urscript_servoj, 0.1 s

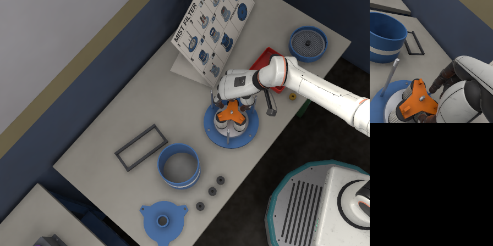R joints 32 6 113 30 46 -79, 577 -192 979, 2 5 -100, 99 13 2, 35, tips 21 28 176, 21 106 178, 9 62 105, -14 57 93, -31 55 84. Torso joints 461. Camera 474 298 2308, 18 -27 -95, -95 -29 -9
servoj([0.5648, 0.1002, 1.9715, 0.5286, 0.7989, -1.3787])
rq_move(190)
set_thumb([0.021, 0.028, 0.176])
set_index([0.021, 0.106, 0.178])
set_middle([0.009, 0.062, 0.105])
set_ring([-0.014, 0.057, 0.093])
set_little([-0.031, 0.055, 0.084])
set_torso([0.461])

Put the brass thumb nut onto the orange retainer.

servoj([0.5653, 0.0932, 1.9667, 0.5167, 0.8090, -1.3706])
set_thumb([0.021, 0.027, 0.176])
set_index([0.022, 0.106, 0.178])
set_ring([-0.014, 0.057, 0.094])
set_little([-0.030, 0.055, 0.084])
